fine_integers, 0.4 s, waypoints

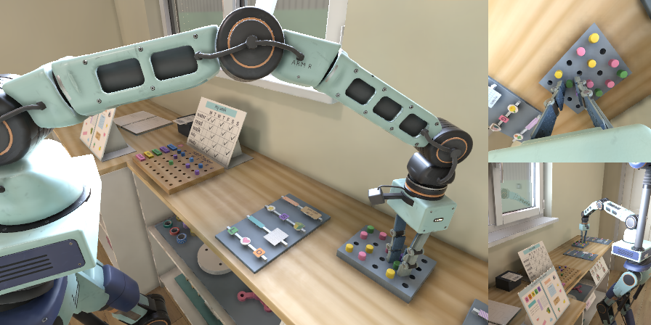R 666 -210 802, 1 0 -100, 22 98 0, 24. Base. Camera 204 -481 1281, 33 82 -48, 92 -38 -2
66614,-20989,80226,3425,31162,15,2450,0,0,0

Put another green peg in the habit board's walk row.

66617,-20991,80234,3423,31142,8,848,-10,5,0
